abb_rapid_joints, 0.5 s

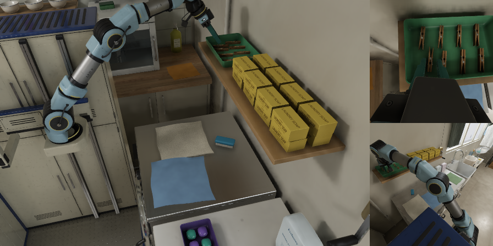R joints -8 38 17 45 -27 69 31, 896 7 494, 54 -9 -83, -16 -99 0, 25. Torso joints 742. Camera 499 -1153 1023, 15 75 -64, 97 -22 -4
MoveAbsJ [-7.6,37.9,16.9,44.6,-26.8,69.2,30.8], vmax, fine, tool0;
g_MoveTo 24.8;
Set_torso [742.3];

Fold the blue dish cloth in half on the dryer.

MoveAbsJ [0.1,22.7,21.6,62.8,-21.8,70.0,29.5], vmax, fine, tool0;
g_MoveTo 28.5;
